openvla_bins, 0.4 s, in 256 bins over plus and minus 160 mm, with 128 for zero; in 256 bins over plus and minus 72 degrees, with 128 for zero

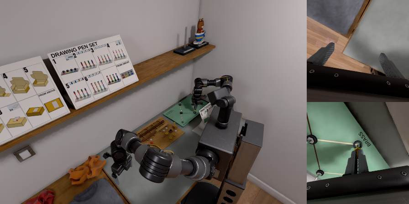R 425 57 1768, 4 80 59, 32 55 -77, 4. L -162 397 972, 4 80 59, 49 -53 69, 110. Base. Camera 1201, -4 -80 -59

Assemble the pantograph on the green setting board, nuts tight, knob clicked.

128 134 133 128 128 128 1 128 128 128 128 128 128 255 128 128 128
